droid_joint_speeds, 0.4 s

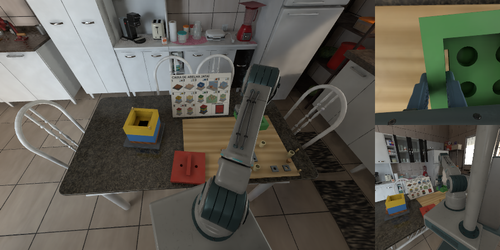R joints 42 58 -2 79 2 43 -33, 503 -416 97, 0 0 -100, -19 -98 0, 22. Torso joints 591. Base. Camera -4 125 838, 60 -21 -77, -33 -95 0

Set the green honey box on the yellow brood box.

[-0.25, -0.39, 0.09, 0.52, -0.11, -0.14, -0.07, 0.89, 0.000, 0.000, 0.000, 0.000]
